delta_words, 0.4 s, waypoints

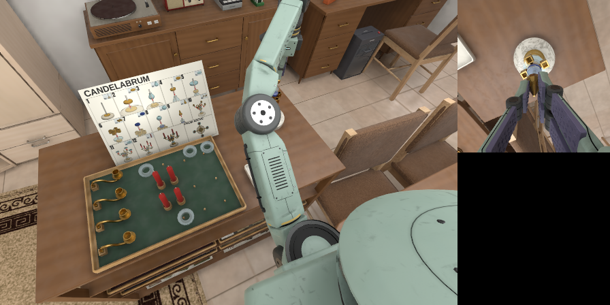R 189 516 686, 0 100 0, 6 0 100, 11. Base. Camera 763, 1 83 55, 100 -2 0

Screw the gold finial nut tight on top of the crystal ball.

R left 1 down 12 tipaway 0 close 2 B500500500
